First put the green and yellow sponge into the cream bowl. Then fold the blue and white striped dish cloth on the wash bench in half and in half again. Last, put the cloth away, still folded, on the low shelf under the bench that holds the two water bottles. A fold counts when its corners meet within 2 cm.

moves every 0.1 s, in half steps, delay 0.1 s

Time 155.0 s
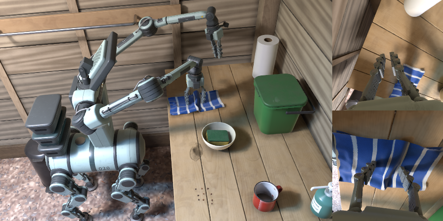C542 R519767562500600501600500509067e471691493 L554735619519598500566487426016e462695635

R500510500
R499510498500500500490e499498503
Re497496504
R500510500498500501506
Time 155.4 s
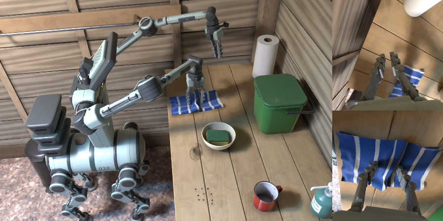C542 R519767562500600500600500509053e470690494 L554735619519598500566487426016e462695634

hold
hold
hold
hold
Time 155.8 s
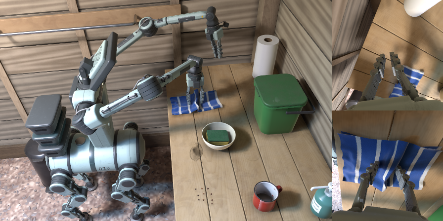C542 R519767562500600500600500509054e470690495 L554735619519598500566487426016e462695634

R499508498500498500497
hold
hold
R500508500501500502490
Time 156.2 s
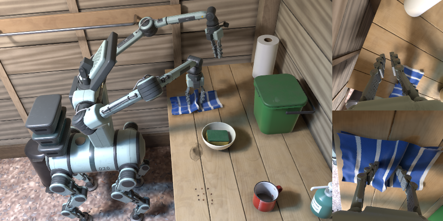C542 R519767562500600500600500510059e470690494 L554735619519598500566487426016e462695634

hold
R500510500498500501500
hold
R500512500500500500490
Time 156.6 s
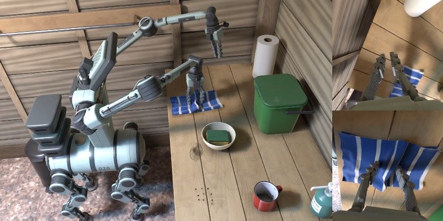C542 R519767562500600500600500509051e470690494 L554735619519598500566487426016e462695634

R499510498500500500490
R499510498498500501497
hold
R502510499500498500493
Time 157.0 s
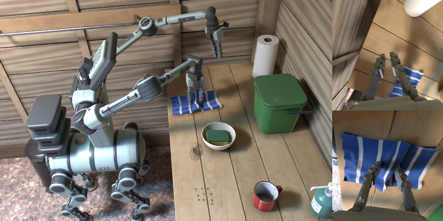C542 R519766562500600500600500509042e470690494 L554735619519598500566487426016e462695634

hold
R499510498498500501490
R499510498498500501490
hold
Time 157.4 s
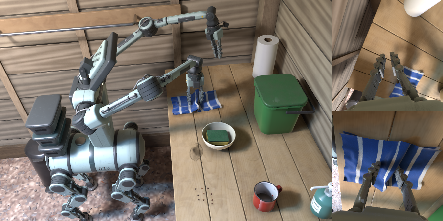C542 R519766562500600500600500510038e470690494 L554735620519598500566487426016e462695634

hold
R500510500500500500493
hold
hold
R502510499499500503504
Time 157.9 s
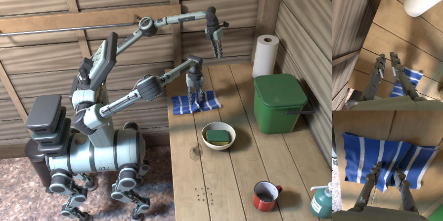C542 R519766562500600500600500510033e470690494 L554735619519598500566487426016e462695634

R502510499500500500490
R500510500500500500505
R499510498498500501492
hold
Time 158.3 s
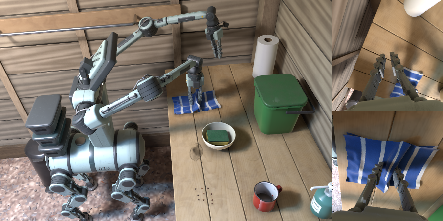C542 R519766562500600500600500509028e470690494 L554735619519598500566487426016e462695634

hold
hold
R500510500501500502492
hold
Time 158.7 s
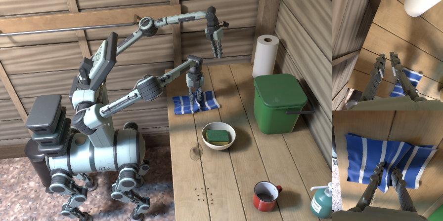C542 R519766562500600500600500510019e470690494 L554735619519598500566487426016e462695634

hold
hold
R500510500500500500495
hold
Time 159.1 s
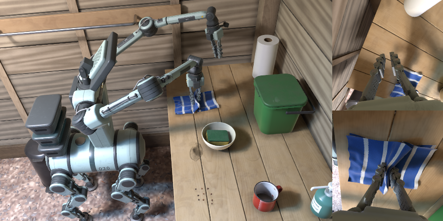C542 R519767562500600500600500509009e470690494 L554735619519598500566487426016e462695634

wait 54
R500504500
R500498500
R502494499
R500492500500500500495
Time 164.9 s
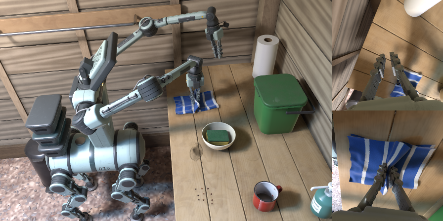C542 R519767562500600500600500509007e470690494 L555735619519598500566488426016e462695634

R500492500
hold
hold
hold
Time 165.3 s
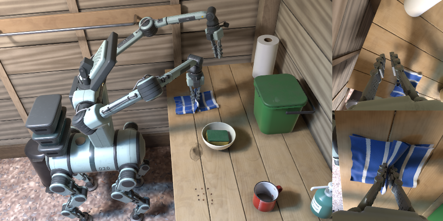C542 R519765562499600500600500509004e470690494 L555735619519598500566488426016e462695634

hold
hold
hold
R500476500
R500452500
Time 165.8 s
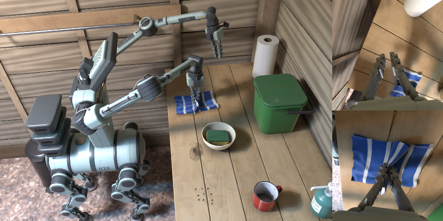C542 R519763562500600500600500509003e469689494 L555735619519598500566488426016e462695634

R500438500
R500438500
R501434502
R501434502e485476515
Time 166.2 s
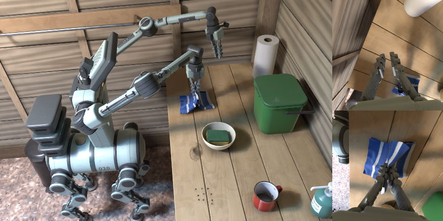C542 R519749562500600500600500509003e467685495 L555735619519598500566488426016e462695634

R501434502
R500436500
R502444499
R502454499
